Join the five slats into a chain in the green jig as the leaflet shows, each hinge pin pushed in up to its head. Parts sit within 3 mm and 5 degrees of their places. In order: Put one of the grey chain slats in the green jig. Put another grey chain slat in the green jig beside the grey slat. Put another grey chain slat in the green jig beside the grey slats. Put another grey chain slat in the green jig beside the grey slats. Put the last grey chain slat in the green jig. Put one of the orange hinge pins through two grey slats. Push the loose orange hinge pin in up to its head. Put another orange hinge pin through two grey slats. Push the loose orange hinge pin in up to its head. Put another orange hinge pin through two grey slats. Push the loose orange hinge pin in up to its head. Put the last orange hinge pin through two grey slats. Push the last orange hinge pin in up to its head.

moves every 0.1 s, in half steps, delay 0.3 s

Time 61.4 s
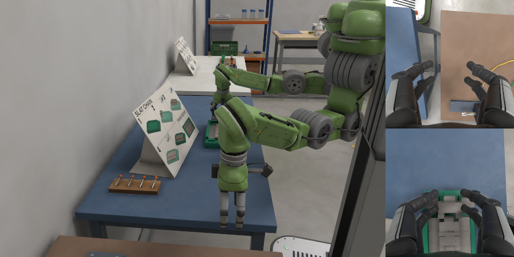C526 R533650607504591541599500490041t518471647i518528647m482531647r482468647e606598567 L522630397500600500493500400065t518540646i518460647m482460646r482540647e580593440

Rr500524494
Rm500477494
Rr500524493
R502500499m500476494r500525493
Rm500476493
Rm500475493
Rr500526492
Rm500474493
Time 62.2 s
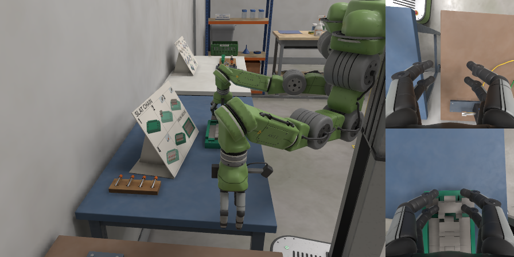C526 R533650607504591541599500490041t518471647i518528647m482531647r482469647e607598567 L522630397500600500493500400065t518540646i518460647m482460646r482540647e580593440

R503502501m500474492
R503508501502500499500m500473492r500527492
R501512502e496514500
R500510500m500472492r500528491
R498506501
R498504501m500471491
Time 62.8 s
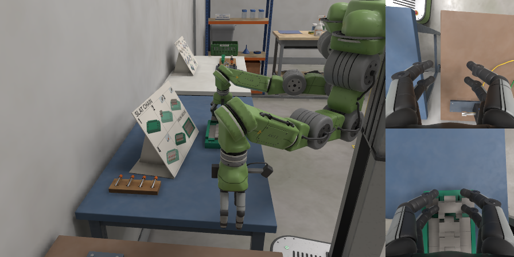C526 R533651607504591542599500490041t518471647i518528647m482531647r482469647e606599567 L522630397500600500493500400065t518540646i518460647m482460646r482540647e580593440

R497504499r500529491
R498500496r500529490
R499498494m500470491
R500498491m500469490r500529490
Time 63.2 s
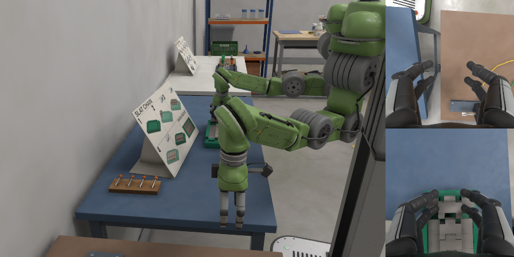C526 R532653607505591542599500490041t518471647i518528647m482531647r482469647e606601567 L522630397500600500493500400065t518540646i518460647m482460646r482540647e580594440

R500500489
R502502488
R502504488m500468489r500530489
R501506493
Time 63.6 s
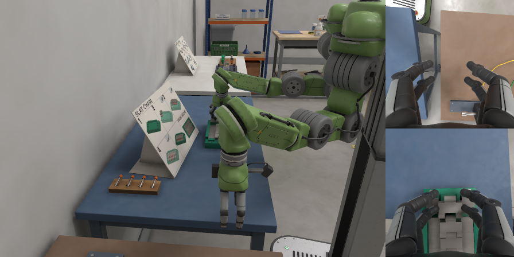C526 R532653606505591542599500490041t518471647i518528647m482532647r482470647e605601567 L522630397500600500493500400065t518540646i518460647m482460646r482540647e580594440

R501506497m500467489
R502506499m500467488
R502504499m500466488
R501504497r500531489
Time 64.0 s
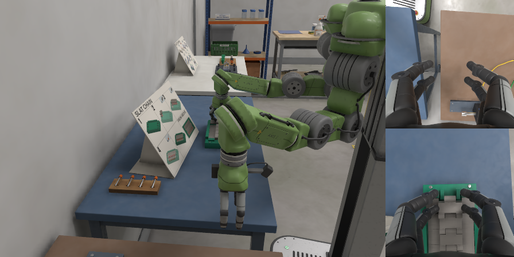C526 R532654603505591542599500490041t518471647i518528647m482532647r482470647e605601566 L522630397500600500493500400065t518540646i518460647m482460646r482540647e580594440

R502506499m500465488
R503508501m500465487
R503508501m500464487
R503506501
